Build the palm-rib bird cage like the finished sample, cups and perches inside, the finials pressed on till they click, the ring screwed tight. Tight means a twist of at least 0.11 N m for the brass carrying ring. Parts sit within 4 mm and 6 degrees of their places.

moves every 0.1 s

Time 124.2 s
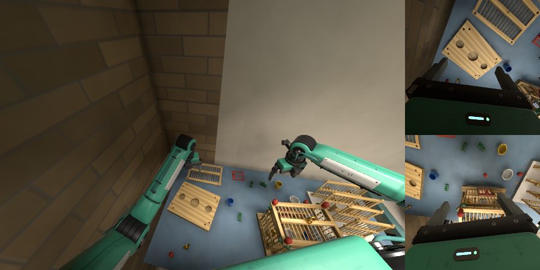C540 R593647335499600499599501517110e647585262 L478659354499600500599501516110e432639279 E490540

B500458500
R496497498 B500468500
B500482500
hold
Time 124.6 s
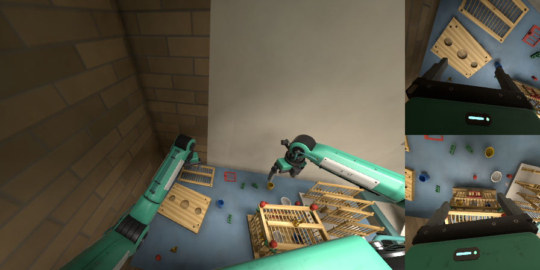C540 R591647335499600499599501517110e647586262 L476659353499600500599501516110e432639279 E490540

hold
hold
hold
hold
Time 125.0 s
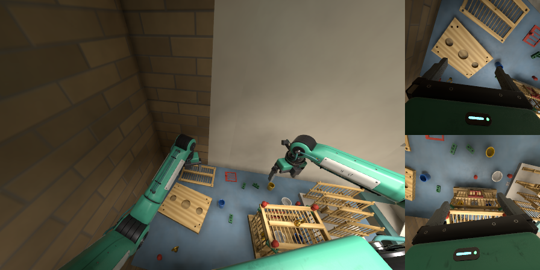C540 R593646335499600499599501517110e650585262 L478659354499600500599501516110e435639279 E490540

hold
hold
hold
R499498499500507501500 L501505486503502495500
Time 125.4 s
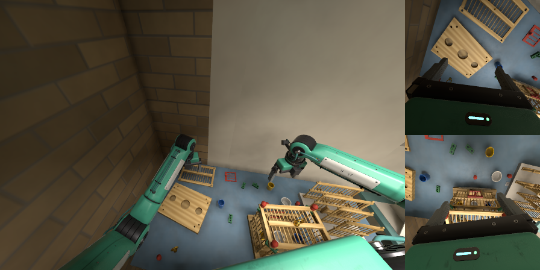C540 R592646335499600499599501515110e650585262 L478659353500600501599500515110e434639279 E490540

R503500500499515503500 L506511473506505489500
R511508501498522505500 L509517459509507484500
R519518503498527506460 L511520450511509481500
R525529508497529507460 L510522446512509481500
